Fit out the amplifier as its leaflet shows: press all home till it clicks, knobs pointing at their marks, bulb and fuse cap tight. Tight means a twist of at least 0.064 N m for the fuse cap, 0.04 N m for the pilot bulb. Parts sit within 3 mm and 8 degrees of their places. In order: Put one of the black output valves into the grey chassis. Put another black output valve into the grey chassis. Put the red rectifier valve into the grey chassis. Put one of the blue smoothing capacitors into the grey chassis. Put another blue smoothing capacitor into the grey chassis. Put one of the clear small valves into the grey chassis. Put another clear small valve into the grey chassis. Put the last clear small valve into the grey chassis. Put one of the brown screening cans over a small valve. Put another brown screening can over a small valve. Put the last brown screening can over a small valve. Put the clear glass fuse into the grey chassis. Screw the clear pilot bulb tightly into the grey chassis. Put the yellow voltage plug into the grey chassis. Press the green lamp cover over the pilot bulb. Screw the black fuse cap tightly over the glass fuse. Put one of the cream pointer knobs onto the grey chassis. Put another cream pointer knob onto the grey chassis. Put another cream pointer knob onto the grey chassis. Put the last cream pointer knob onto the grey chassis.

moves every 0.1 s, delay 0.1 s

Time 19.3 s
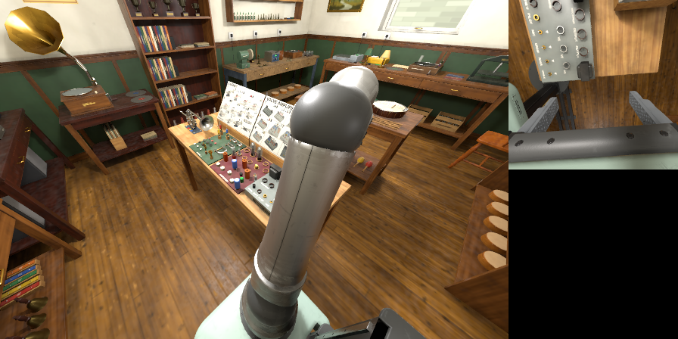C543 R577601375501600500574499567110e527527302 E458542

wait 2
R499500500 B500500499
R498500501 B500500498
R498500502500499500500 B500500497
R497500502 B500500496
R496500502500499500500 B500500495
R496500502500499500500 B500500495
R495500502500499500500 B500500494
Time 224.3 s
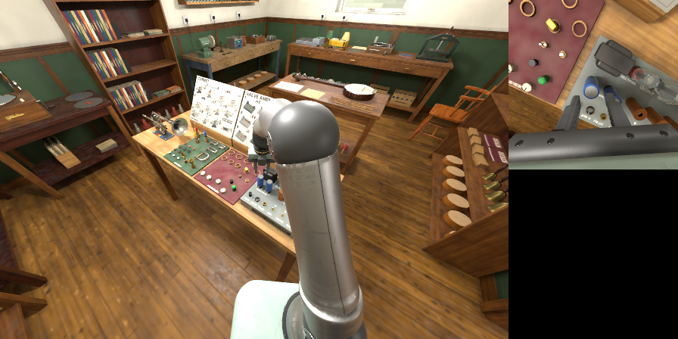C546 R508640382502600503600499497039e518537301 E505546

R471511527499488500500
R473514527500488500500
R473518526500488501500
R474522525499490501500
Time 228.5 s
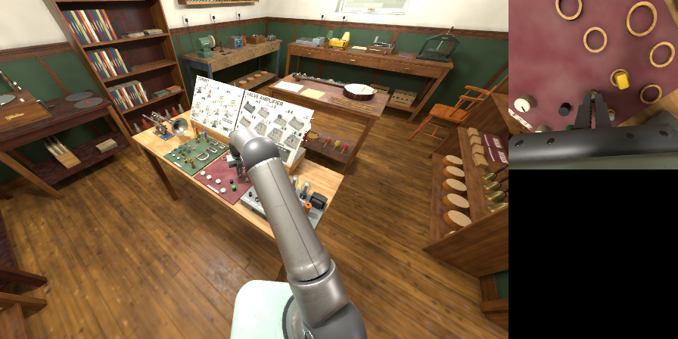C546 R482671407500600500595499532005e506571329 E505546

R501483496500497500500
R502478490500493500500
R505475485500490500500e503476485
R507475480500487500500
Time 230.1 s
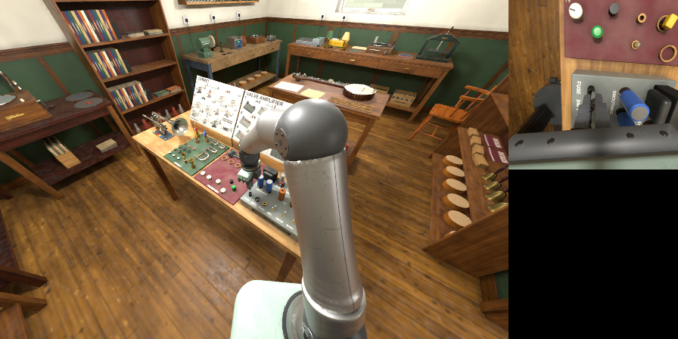C546 R497651368500600501545499589005e522536301 E505546

R500505498
R500503500
hold
hold
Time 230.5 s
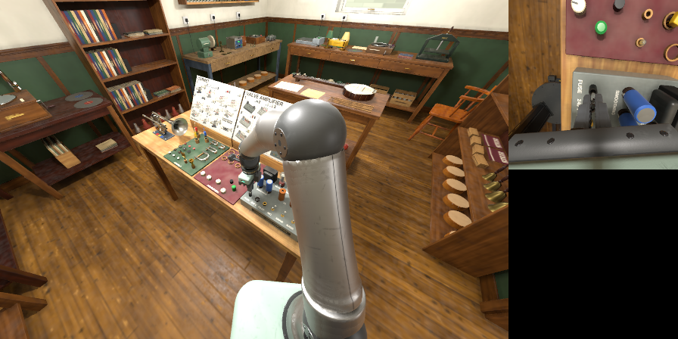C546 R497654367501600501544499590005e522536301 E505546

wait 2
R499500500
R499501500499500500500
R499503501
R499504501
R499504501
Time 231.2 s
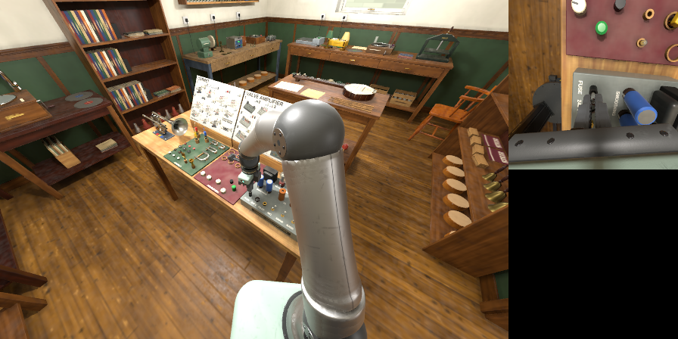C546 R497654367501600500544499590005e521536302 E505546

R499505501
R499507501
R499506500
R499505500
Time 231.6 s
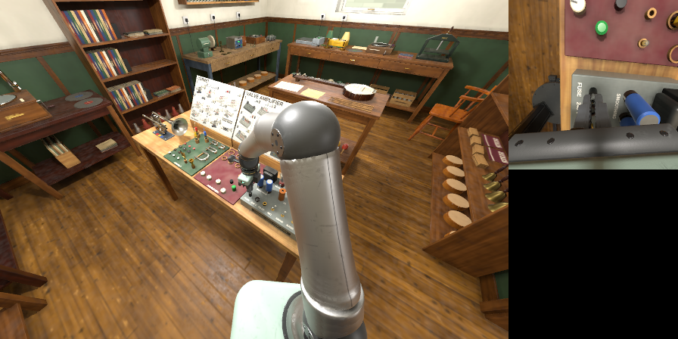C546 R497656367501600500544500590005e521537304 E505546

R499506500
R499506500
R499505500500500501500
R499504500
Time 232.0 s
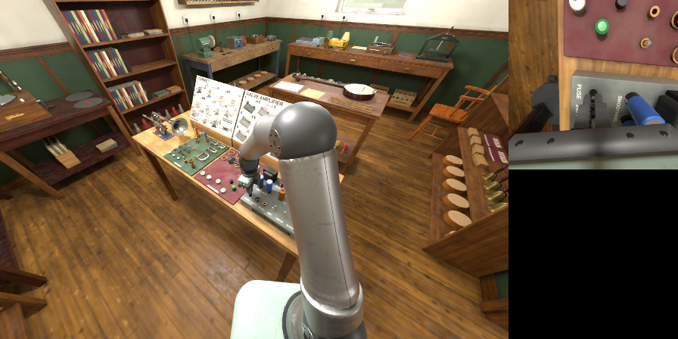C546 R496659367501600500544499590005e520538305 E505546

R499503500
R499503500
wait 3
R500504500
hold
hold
R501504500
hold
hold
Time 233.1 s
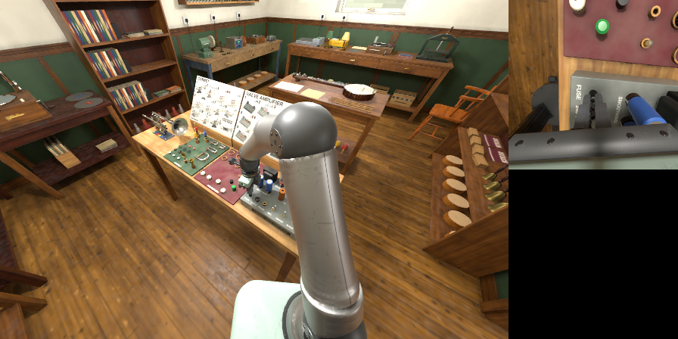C546 R497659367500600500544500590005e521538305 E505546

hold
R500505499
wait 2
R500504499
hold
R501503499
R501502500
R501500500
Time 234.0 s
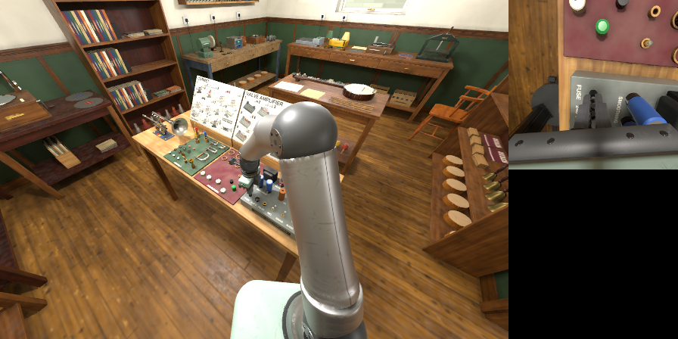C546 R497659367500600501544499590005e521538305 E505546

R501499499
hold
R500499500
hold
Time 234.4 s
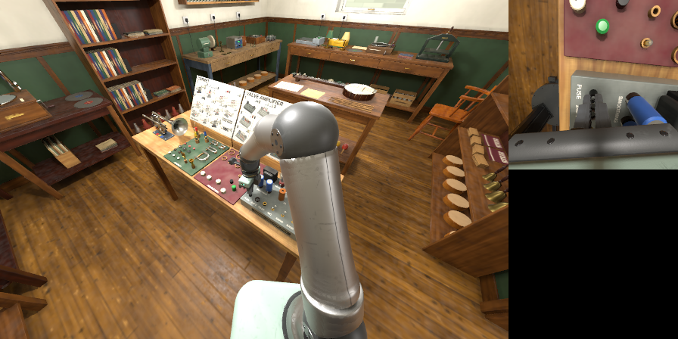C546 R497659367500600501544500590005e521538305 E505546

hold
hold
R501499500
R501497500
R500494500
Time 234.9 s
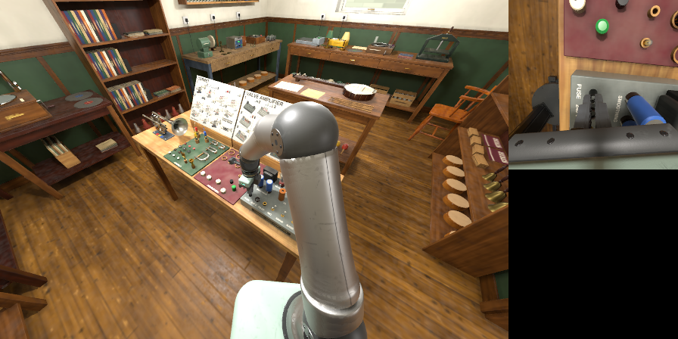C546 R497658367500600500544500590005e521538305 E505546

R500492500
R499492500
R499493500
R500494500
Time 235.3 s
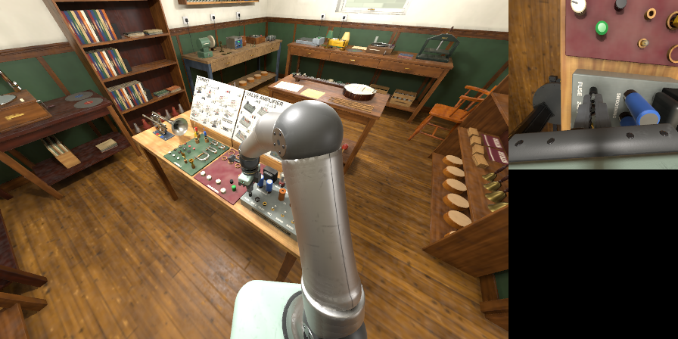C546 R497655367500600500544500590005e522537303 E505546

hold
hold
R500501501
R500503500
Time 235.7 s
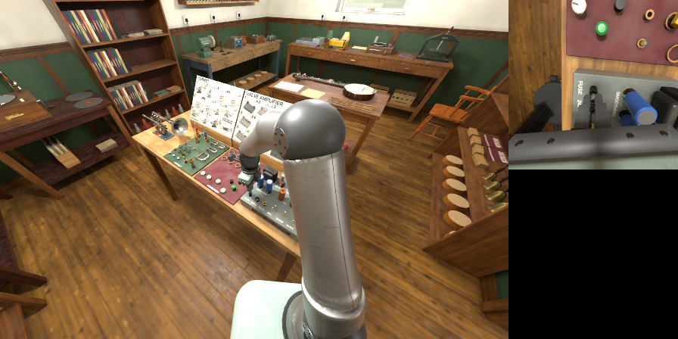C546 R497654367500600500544500590005e522536302 E505546

R500505500
R500507500
R500508500
R500507500
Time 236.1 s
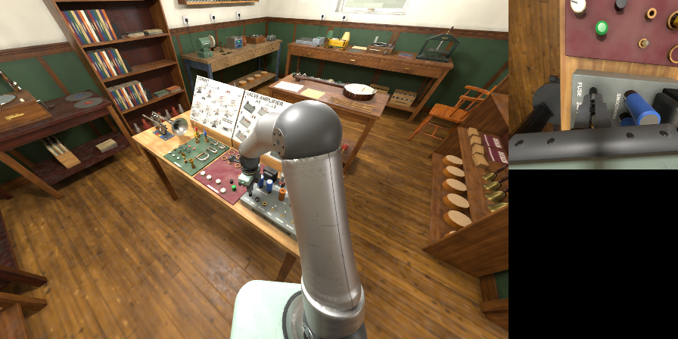C546 R497656367500600500544500590005e522537303 E505546

R500505499
R501504499
R501503500
hold
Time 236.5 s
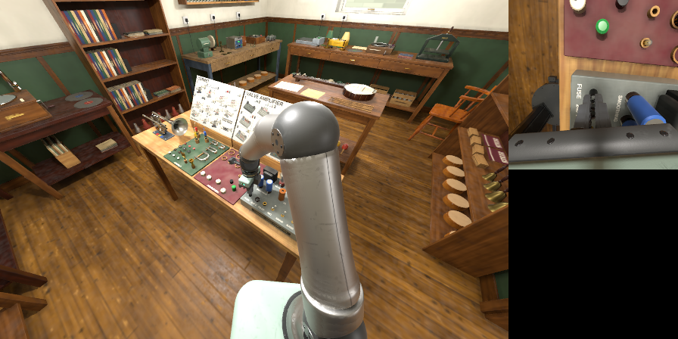C546 R497659367500600501544500590005e521538305 E505546

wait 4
R500500500
R500501500
hold
R500502500
R501502500
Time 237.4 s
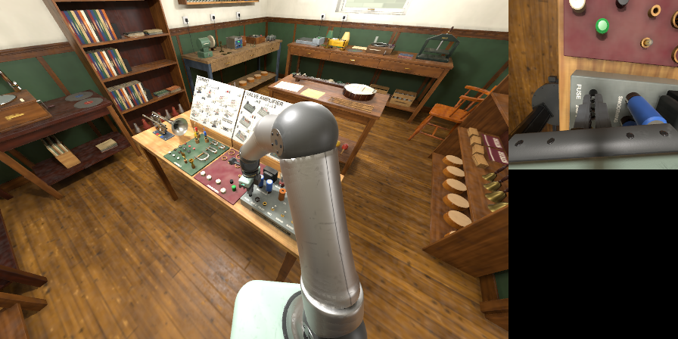C546 R497659367500600500544500590005e521538305 E505546

R501503500
hold
R501504500
hold
hold
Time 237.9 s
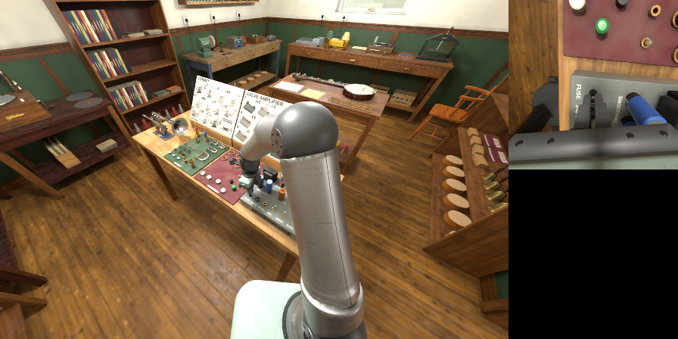C546 R497659367500600500544500590005e521538305 E505546

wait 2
R500503500
R501502500
R501501500
R501500499
R500499499
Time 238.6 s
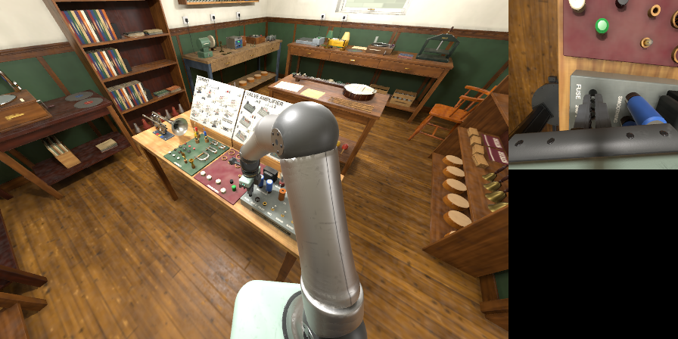C546 R497659367500600500544500590005e521538305 E505546

hold
R500499500
hold
hold
R500500500500500500509
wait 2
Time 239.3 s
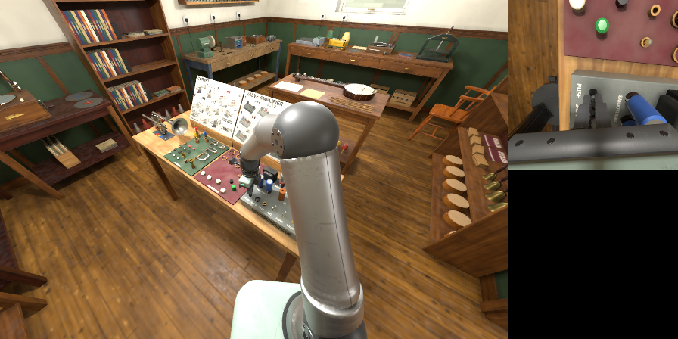C546 R497659367500600500544500590006e521538305 E505546

R500500500500500500509
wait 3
R500499500
hold
R500499500
hold
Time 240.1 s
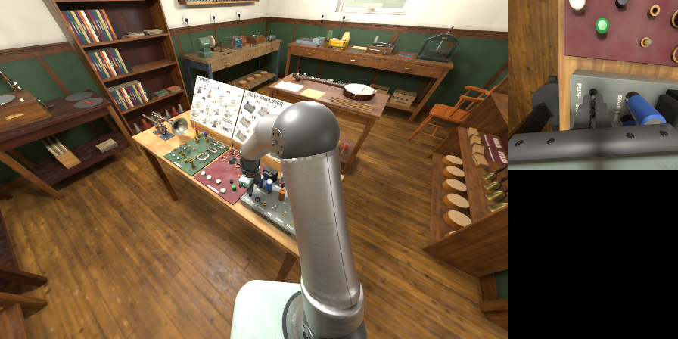C546 R497658367500600500544500590006e521538305 E505546

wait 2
R500500500500500500492
hold
R500499500
R500497500
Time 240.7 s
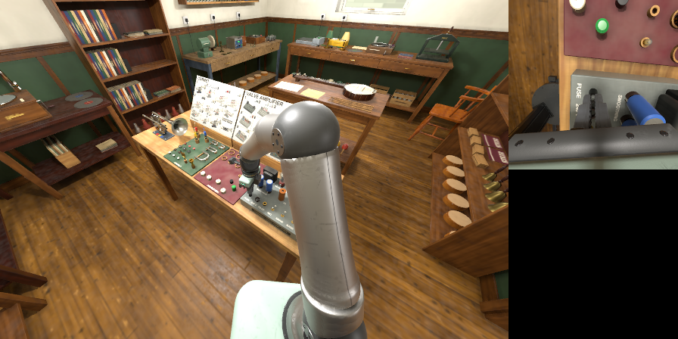C546 R497658367500600500544500590005e521538305 E505546

R500495500
R500493501
R500492501
R500492500
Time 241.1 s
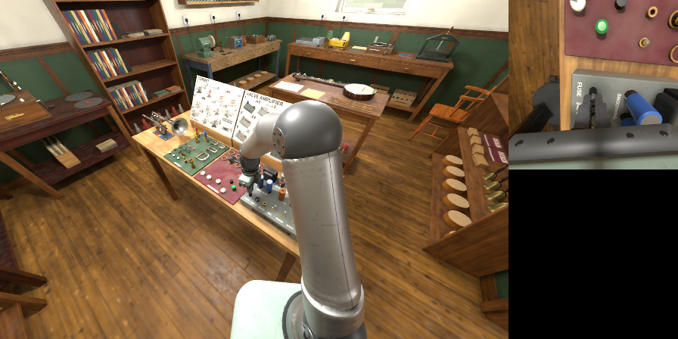C546 R497657367500600500544500590005e522537304 E505546

R500494500
R500497500
hold
R500502500
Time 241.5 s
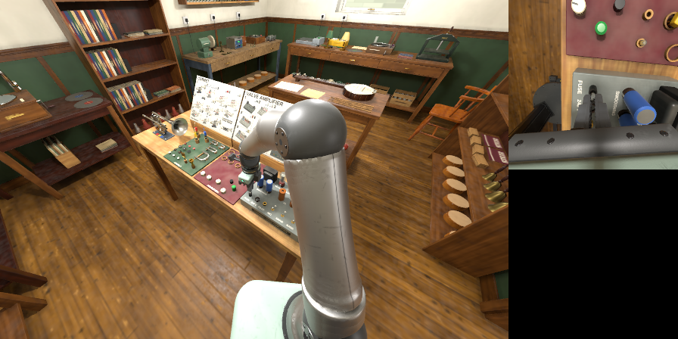C546 R497654367500600500544500590005e522536302 E505546

R500504499
R500506499
R500507500
R500508500
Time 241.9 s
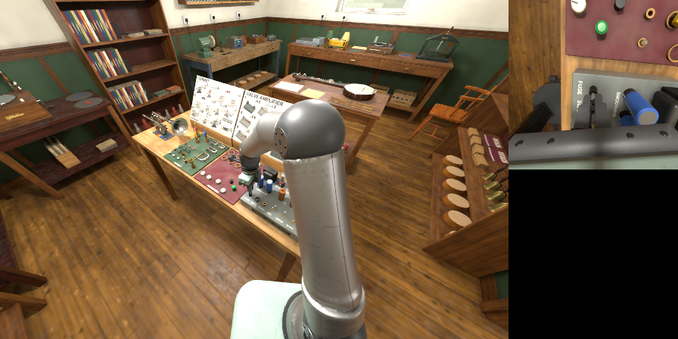C546 R497655367500600500544500590005e522537303 E505546

R500507500
R500505500
R500504500
R500503500
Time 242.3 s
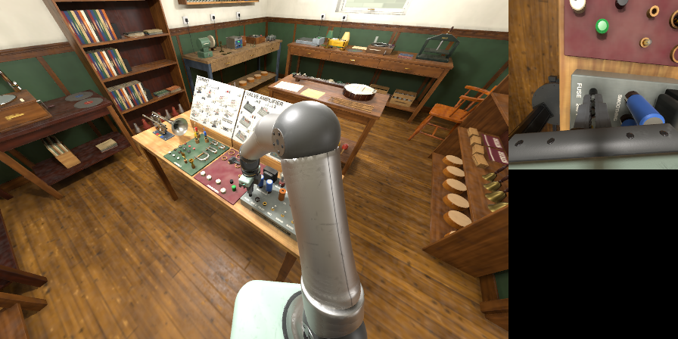C546 R497658367500600500544500590005e521538304 E505546

hold
hold
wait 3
R500501500
hold
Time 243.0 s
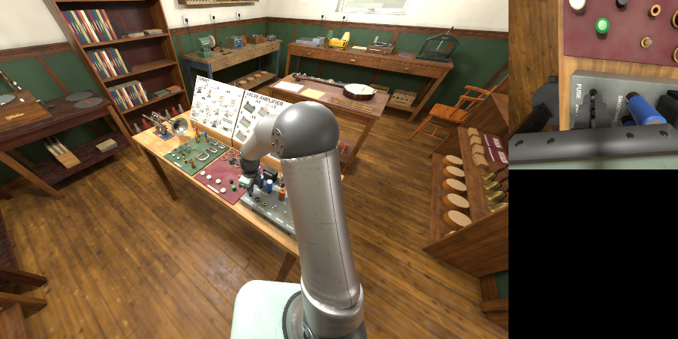C546 R497659367500600500544500590005e521538305 E505546

R500502500
R500503500
R500504500
R500505500
R500506500
R500507500
R500508499
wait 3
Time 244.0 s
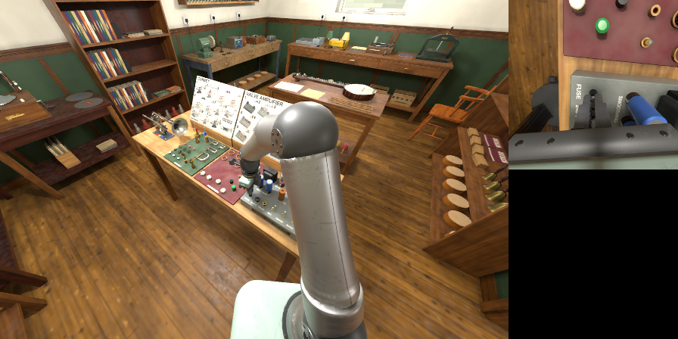C546 R497659367500600501544499590005e521538305 E505546

hold
R501506500
R501505500
R501504500
R501502500
hold
R500501500
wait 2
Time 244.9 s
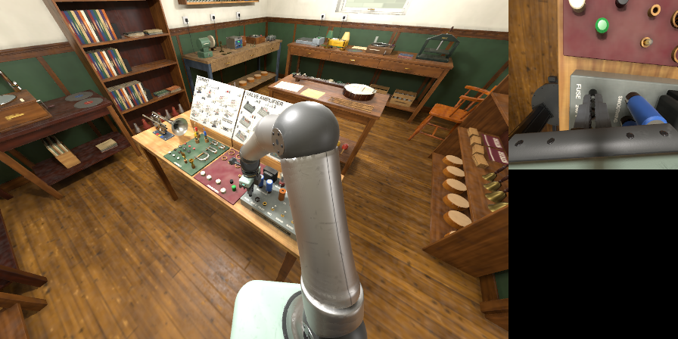C546 R497659367500600500544500590005e521538305 E505546

R500501500500500500509
hold
hold
R500500499500500500509
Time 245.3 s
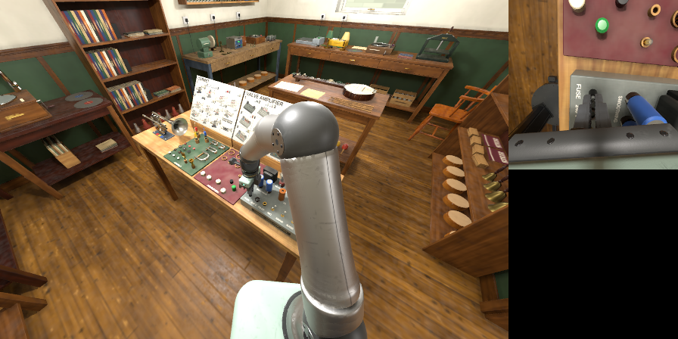C546 R497659367500600500544500590006e521538305 E505546

hold
R499500500500500500509
R499499500
hold
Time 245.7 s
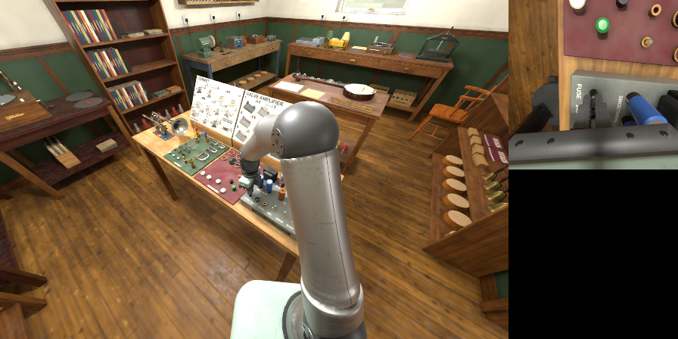C546 R497659367500600500544500590006e521538305 E505546

R500499500
R500499500
hold
hold
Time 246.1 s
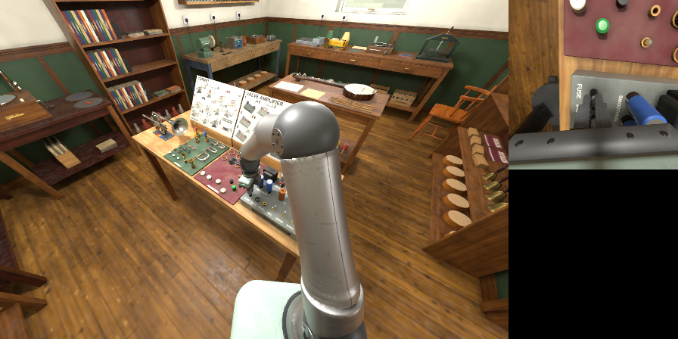C546 R497659367500600500544500590006e521538305 E505546

hold
R500500500500500500508
hold
R500501500
R500502500
R501503500
hold
R500502500
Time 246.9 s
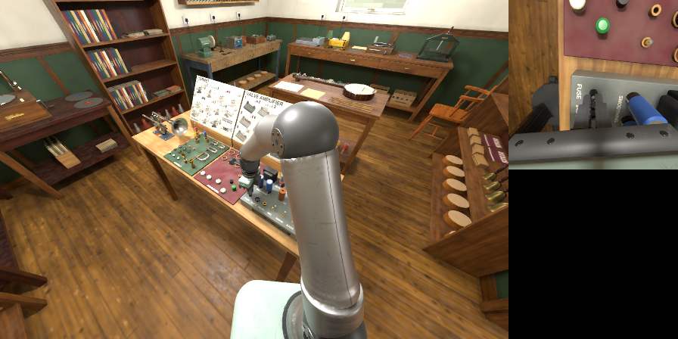C546 R497659367500600500544500590006e521538305 E505546

hold
hold
R500502500500500500520
hold
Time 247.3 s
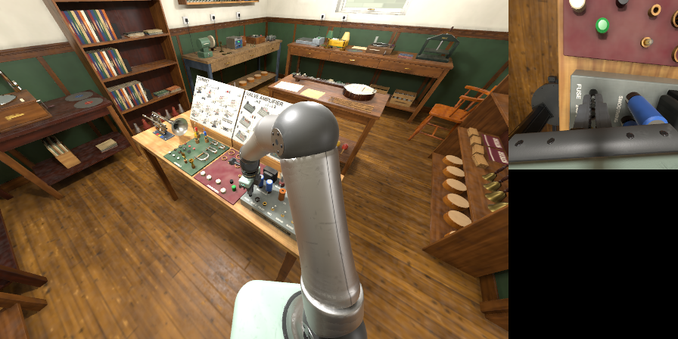C546 R497659367500600501544500590006e521538305 E505546

hold
hold
R500498500
R500495500
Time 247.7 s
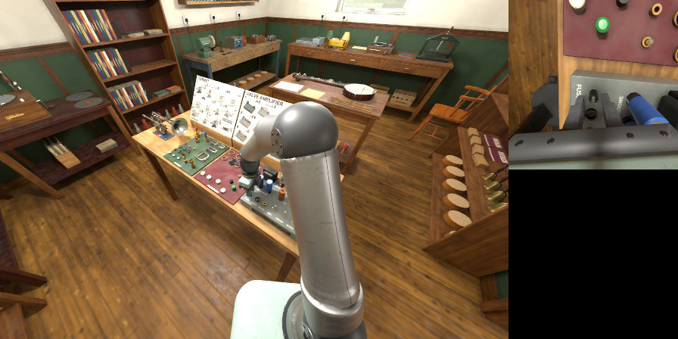C546 R497660367500600500544500590026e521538305 E505546

R500492500500499500500
R499489501500497500500
R498488504500494500500
R496489507500491500500
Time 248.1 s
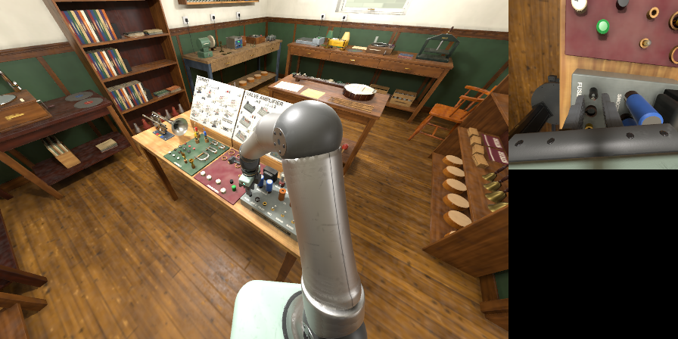C546 R497656367500600501542500591026e522537304 E505546

R495492509500488500500e498502502
R494495512500485500500
R493497513500484500500
R493498513500483500500
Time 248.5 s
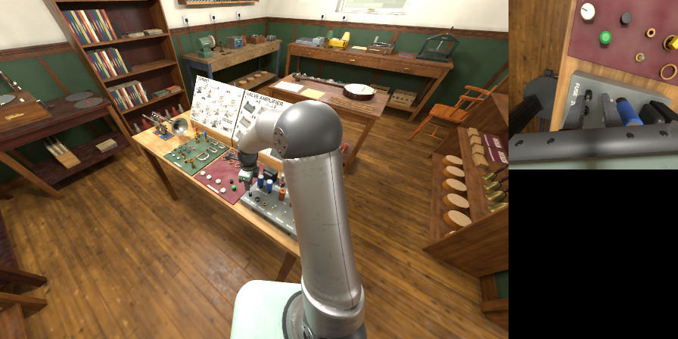C546 R495652371500600501525499597026e522538305 E505546

R493498513500483500500
R494500515500483500500
R495502516500483500500
R496503517501483500500
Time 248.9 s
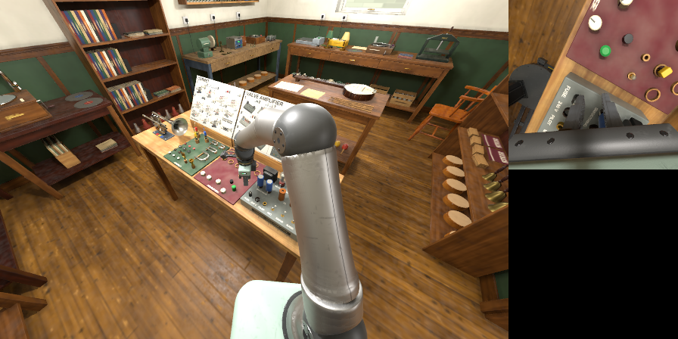C546 R492652377500600500499500600026e522541309 E505546

R498505518501483500500
R499507518500483500500
R499507518500483500500
R498507518500483500500
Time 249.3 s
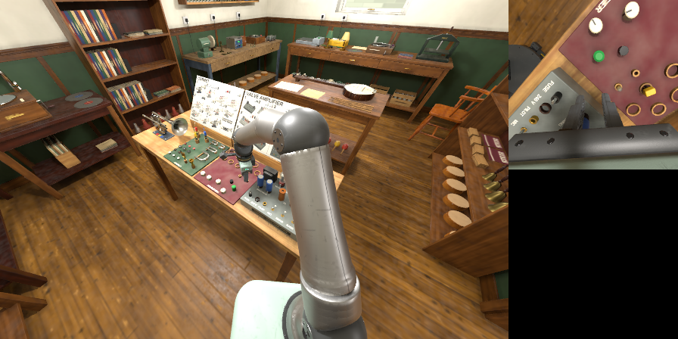C546 R491654385500600501473499596026e523546316 E505546

R499509518500484500500
R500511518501484500500
R501515516501486500500
R502520515500488500500
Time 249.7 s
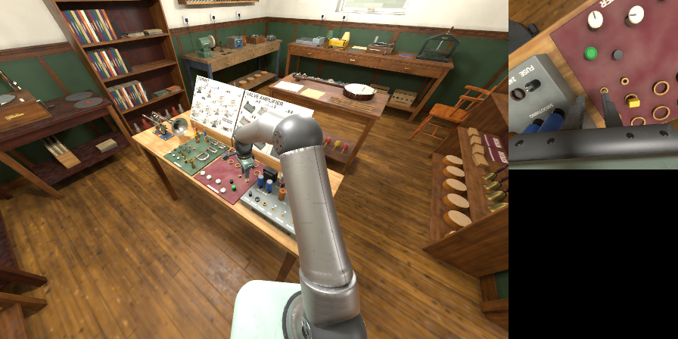C546 R490658392500600501449499586026e524553322 E505546

R503524513500492500500
R502526510501495500500
R501523506
R501517502500499500500
